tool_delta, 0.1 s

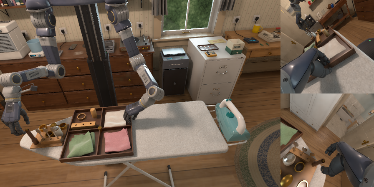R -600 627 529, 0 100 0, 8 0 -100, 47, tips 15 16 124, 23 78 125, 6 79 125, -10 40 66, -21 39 60. L -87 743 672, -14 99 -1, 99 14 8, 10, tips 15 -34 125, 21 -59 126, 4 -60 125, -13 -61 121, -28 -62 109. Base. Camera 1649, -3 64 77, 100 5 0

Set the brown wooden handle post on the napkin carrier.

R499500513500500500501t500501500i500501500m500500501r500500500l501499500 L500500500500500500491t500496500i500506500m500505500r500505500l500506500 B500500500
